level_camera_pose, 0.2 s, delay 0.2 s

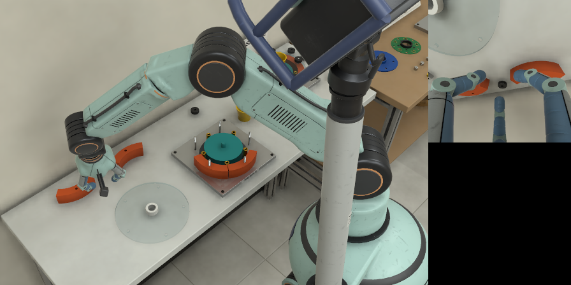R -283 1009 853, -4 94 33, -98 -10 15, 49, tips 0 -32 147, 28 16 147, -28 16 147. Base. Camera 1932, 0 72 69, 100 -1 0
R429752463496594533402490515049t500500500i500500500m500500500 B500500500

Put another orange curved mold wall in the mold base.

R415754460485595527401485495049
